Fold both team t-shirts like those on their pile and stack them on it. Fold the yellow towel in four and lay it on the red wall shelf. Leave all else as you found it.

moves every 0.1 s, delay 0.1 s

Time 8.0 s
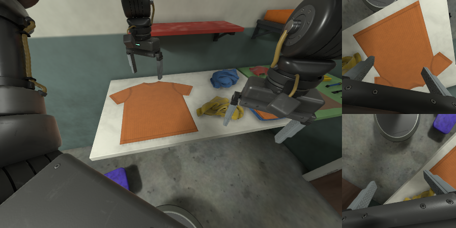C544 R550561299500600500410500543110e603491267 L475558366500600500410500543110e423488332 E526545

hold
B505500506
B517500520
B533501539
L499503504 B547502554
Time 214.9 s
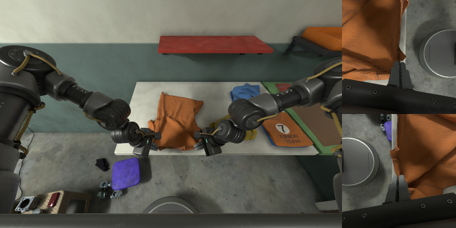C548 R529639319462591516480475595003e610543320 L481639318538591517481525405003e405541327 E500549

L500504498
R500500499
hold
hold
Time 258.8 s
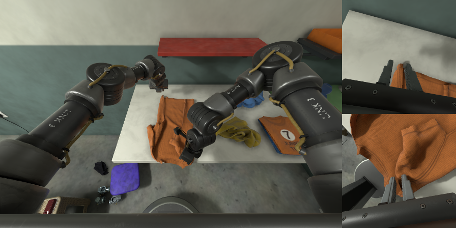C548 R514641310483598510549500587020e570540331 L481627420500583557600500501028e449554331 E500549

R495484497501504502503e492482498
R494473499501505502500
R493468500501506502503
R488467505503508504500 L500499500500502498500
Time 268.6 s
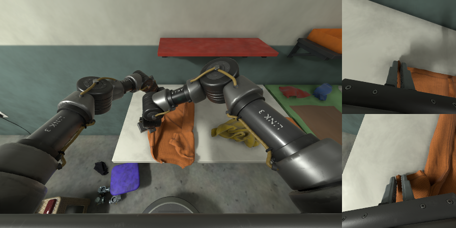C548 R466643354476588542587500549013e535549327 L482642420524579556597480486008e436564331 E500549

hold
L499500500500500500505
hold
hold
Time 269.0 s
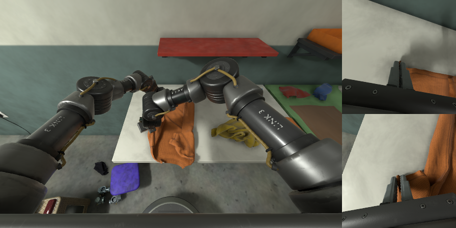C548 R466643354476588542587500549010e535549327 L482642420524579556597480486004e436564331 E500549

hold
R500500500500500500495 L501499500500500500495
R499499500
hold
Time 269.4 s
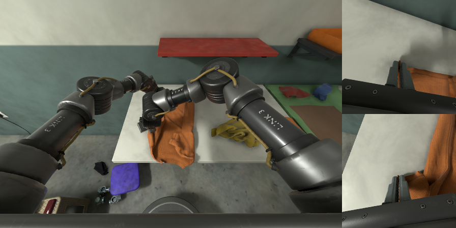C548 R466643354476588542587500549004e535549327 L482642420524579556597480486007e436565331 E500549

hold
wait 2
R501499499500501500500
R501493498500502500500 L500498499
R501486496500504501500 L500494499
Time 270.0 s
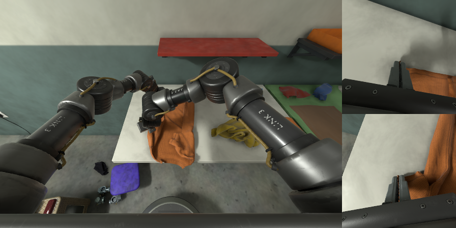C548 R466643354477588542587500549004e534549327 L482641420524579556597480486003e436564331 E500549

R501477493500506502500 L501490499
R503472490499508503500 L503487499
R503468487499508503500 L504487499
R504469485499509503500 L505488499
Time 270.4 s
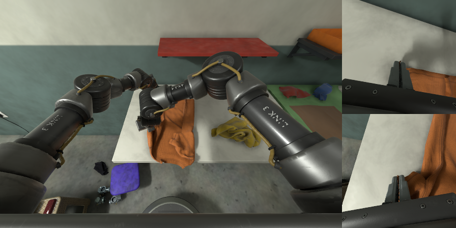C548 R467635351477587544591502542004e535544327 L483638420524579556597480486003e435562331 E500549

R506471484498511503500 L505490498500500501500
R508472483496513505500 L505491498
R511474483495514506500 L506492499501500501500
R512475482495514506500 L506493499501500502500
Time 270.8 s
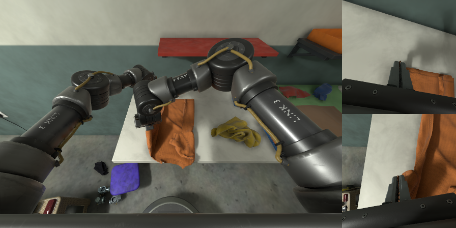C548 R469624345479587544595508529004e537536327 L484634420523579556597481486003e435559331 E500549

R515476481495515505500e507479498 L507493499
R516476481495515506500e507470495 L507493499501500502500
R518478482495515506500e510470495 L508494498
R520481484494516506500e513471495 L510495497501500502500
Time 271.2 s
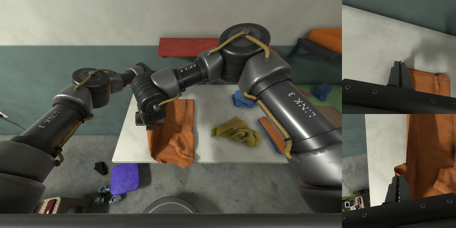C548 R473615339480588543598516512004e540528326 L486632419522579557598483486003e437557331 E500549

R521489486493516506500e514477496 L512497498
R523497489492516506500e516486499 L512499498501500503500
R526504491491516505500 L511501498
R529509492490516505500 L512501498501500503500
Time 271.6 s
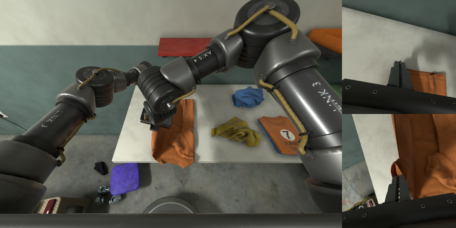C548 R482609333481590540596526487004e545518325 L491630418520579558598486486003e441556332 E500549

R530513493490516505500 L513503498
R530515494490516505500 L513503499501500503500
R528515495490516505500 L512504499501500503500
R526516495490516504500 L511505499501500503500
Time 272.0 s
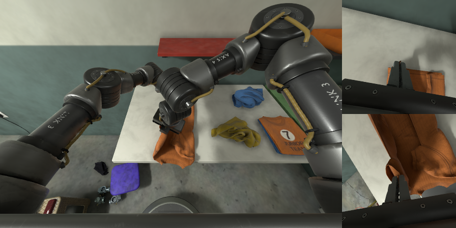C548 R494614330483593532588529463004e556522328 L496631418517579558598489486003e447557331 E500549

R524517493490516504500 L510507500
R522519492491515504500 L509508500501500502500
R521522491491514504500 L508508500501499503500
R521527491491513503500 L508509499500500503500
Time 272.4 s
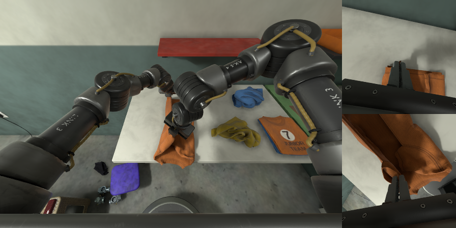C548 R502619328483596524578528444004e567529330 L499633417515579559599492486003e453560329 E500549

R518530490491512503500 L507510498500500503500
R514529491492511503500e517524501 L505511498500500503500
R508523493493510503500e512520500 L503509499
R504517496495507502500 L500506500
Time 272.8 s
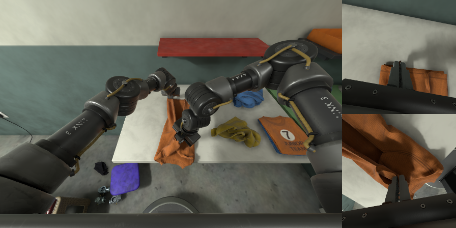C548 R510631324482597515564523427004e576539331 L502637417512580559599496486003e460563327 E500549

R502509498
R501503499499501500500 L500501500
R500500499
hold
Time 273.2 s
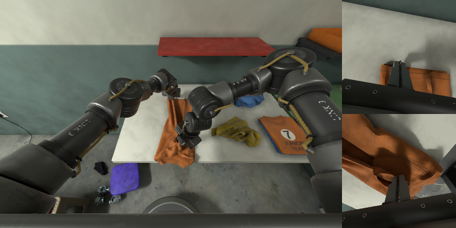C548 R512635324481597512559521422004e578543331 L503638417511580559599497486003e462564327 E500549

hold
R498496505502497499500 L497498502
R496491511504493499500 L495494502500500498500
R493485518506489498500 L492490503500500496500
R489482521508487497500 L491488503500500495500
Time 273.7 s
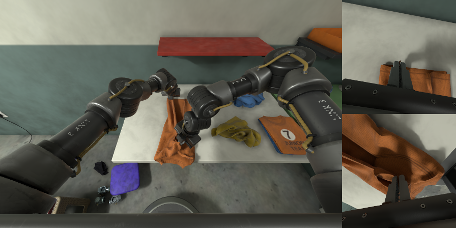C548 R511634325481597514562523425004e577542331 L502638417512580559599496486003e460563327 E500549

R485480522509486497500 L489488503499500494500
R483481519510485497500 L488490502499500494500
R481482517510485497500 L487493502499500494500
R480483515510485496500 L488496501499500495500
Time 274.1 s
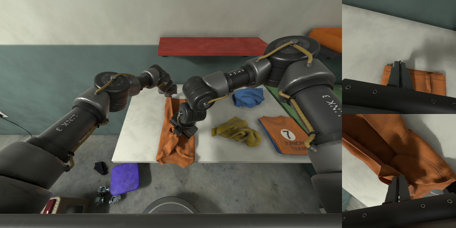C548 R506627333482596521575528440004e573535331 L498633418517579558598489486003e451560330 E500549

R477484514510486496500 L489497502500500495500e481495503
R475486512510486496500 L489497502500500495500
R472488511510486497500 L488497502500501496500
R470490509509487497500 L488498500500501496500
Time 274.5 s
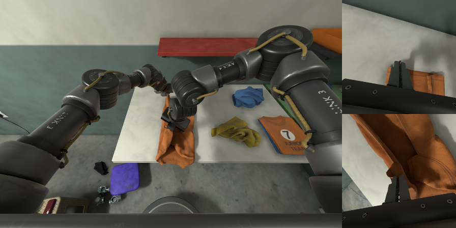C548 R497621339482594530587530460004e564531330 L494633419523578558597482486003e443558331 E500549

R468490507509488497500e471490496 L489498501500500496500
R469491505508489497500e470490495 L489498500500500496500
R474493502507491498500 L492499500
R482496500504493499500 L494499500500500498500
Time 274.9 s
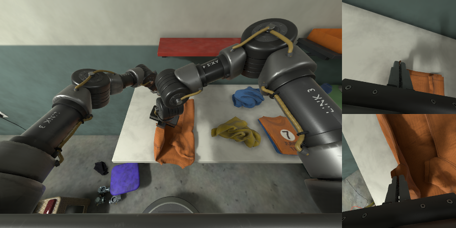C548 R487618342480591537593530476004e552527329 L490632419526577558596478486003e435558331 E500549

R491498500
R498499501501498500500
hold
hold
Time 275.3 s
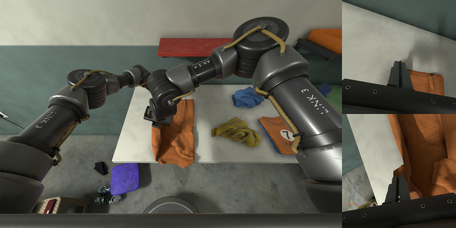C548 R481617342479589540595529486004e548527328 L488632419528577558596475486003e433559331 E500549

hold
hold
R507501498499502499500 L502500499500500502500
R514502496497505499500 L505500499500500504500
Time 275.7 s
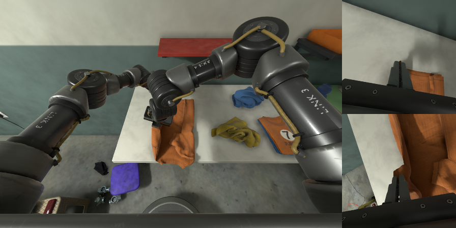C548 R481617342479589540595529486004e548527328 L488632419528577558596475486003e433559332 E500549

R523505493496508498500 L509500499500500506500
R528508491495509497500 L512501499500500507500
R531512491494510496500 L514502498500500507500
R529515493494511496500 L515503498500500506500
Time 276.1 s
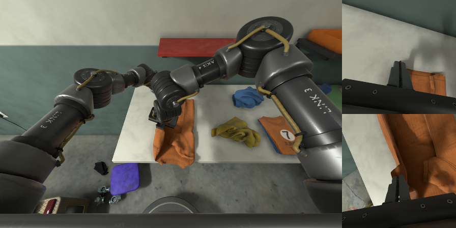C548 R488618340484591538594526476004e551527328 L491632419523578558597482486003e439558331 E500549

R528517495494511495500 L514505499501500505500
R526518495494511495500 L513507499501500504500
R525519496494511495500 L512508499501499504500
R523521497495511495500 L512508499501499504500
